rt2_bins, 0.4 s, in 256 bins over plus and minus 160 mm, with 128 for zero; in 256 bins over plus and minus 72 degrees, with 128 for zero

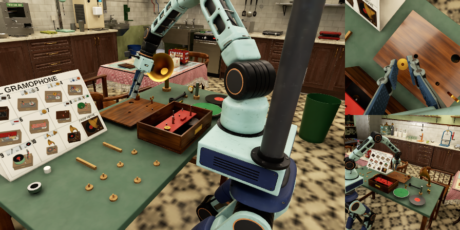R 595 -151 146, 22 29 -93, 81 -58 1, 23. Base. Camera -115 661 530, 46 -78 -42, -85 -52 3

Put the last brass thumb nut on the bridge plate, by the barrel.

0 76 98 127 129 128 135 222 128 128 128
